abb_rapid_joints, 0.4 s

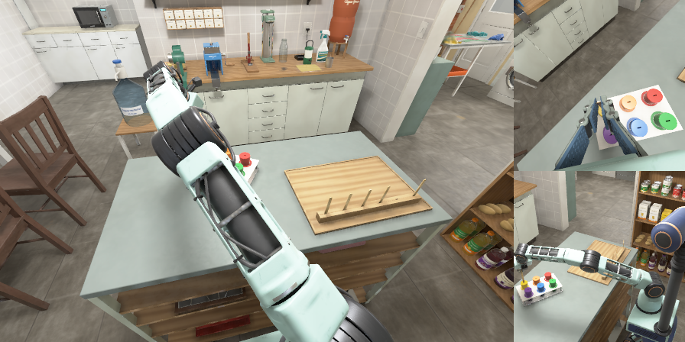R joints -31 59 -33 42 1 61 52, 789 139 201, 46 -32 -83, -56 -83 0, 9. Torso joints 380. Base. Camera 1 116 643, 72 -17 -67, -23 -97 0
MoveAbsJ [-31.4,59.0,-33.2,41.9,1.4,61.4,52.2], vmax, fine, tool0;
g_MoveTo 8.9;
Set_torso [379.9];
Set_base [0.0,0.0,0.0];

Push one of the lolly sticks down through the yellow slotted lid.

MoveAbsJ [-31.6,59.2,-33.1,42.7,1.3,60.5,52.4], vmax, fine, tool0;
g_MoveTo 0.4;
Set_base [0.0,-0.1,0.0];
